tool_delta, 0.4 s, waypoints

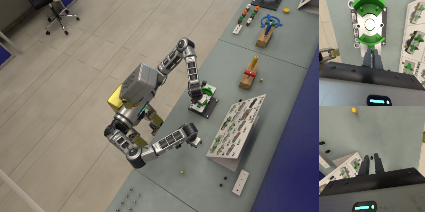R 27 1139 352, 0 100 0, -78 0 63, 16. L 105 1157 625, 15 98 14, 67 0 -74, 6. Base. Camera 1316, -12 88 47, 99 13 0

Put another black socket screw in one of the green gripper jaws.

R500500500 L500499514500500500494 B500500500
